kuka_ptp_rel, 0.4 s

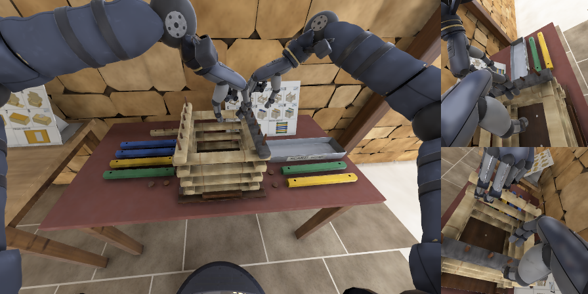R joints 103 38 -83 73 126 -80 -42, 573 -135 327, -6 6 -100, 14 99 5, 40, tips 15 20 124, 24 75 125, 6 75 126, -10 40 66, -21 39 59. L joints 117 27 -91 99 112 -61 6, 469 -33 349, 0 0 -100, -37 93 0, 41, tips 15 -19 125, 23 -75 126, 6 -75 126, -10 -40 66, -21 -39 60. Torso joints 605. Base. Head -1 45. Camera 132 -1 568, 71 -1 -71, -2 -100 0

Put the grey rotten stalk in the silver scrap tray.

R: PTP_REL {A1 -0.42, A2 -5.23, A3 0.73, A4 -7.09, A5 -0.66, A6 -5.21, A7 -10.30}
R: GRIP(41.6)
L: PTP_REL {A1 -4.74, A2 -13.65, A3 3.88, A4 -11.53, A5 3.88, A6 -1.66, A7 -13.38}
L: GRIP(41.4)
